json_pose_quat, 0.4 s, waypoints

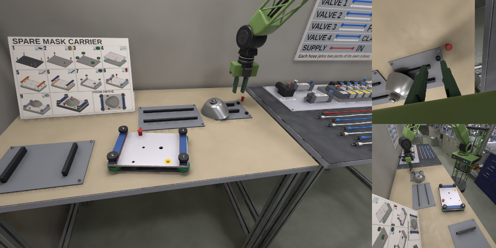R 899 -92 62, 0 0 -100, -46 -89 0, 29. Base. Camera 413 604 446, 63 -51 -58, -60 -80 6
{"arm": {"position": [0.899, -0.092, 0.062], "rotation": [0.000, -0.972, 0.234, 0.001], "gripper": 0.029}, "base": [0.000, 0.000, 0.000]}

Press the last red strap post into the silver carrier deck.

{"arm": {"position": [0.896, -0.143, 0.048], "rotation": [-0.002, -0.977, 0.212, 0.001]}}
